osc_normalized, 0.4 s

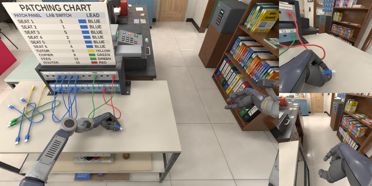R 458 -372 1059, 28 45 -85, 85 -53 0, 15, tips 15 25 124, 15 68 125, 6 43 74, -10 40 66, -22 39 59. L 468 117 851, -15 -70 -70, -93 34 -14, 1, tips 16 -33 125, 16 -55 126, 7 -44 66, -9 -40 59, -21 -40 54. Base. Head 0 47. Camera 112 0 1494, 68 0 -73, 0 -100 0

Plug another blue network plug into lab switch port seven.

[0.000, 0.000, 0.000, 0.000, 0.000, 0.000, 0.69, 0.000, 0.000, 0.000, 0.000, 0.000, 0.000, 0.000, 0.000, 0.000, 0.000, 0.000, 0.000, 0.000, 0.000, 0.000, 0.000, 0.000, 0.000, 0.000, 0.000, 0.000, 1.00, 0.000, -0.012, -0.003, 0.000, 0.000, 0.000, 0.000, -0.007, -0.023, -0.006, 0.000, -0.009, -0.002, -0.005, -0.007, 0.000, 0.000, 0.000, 0.000, 0.000]
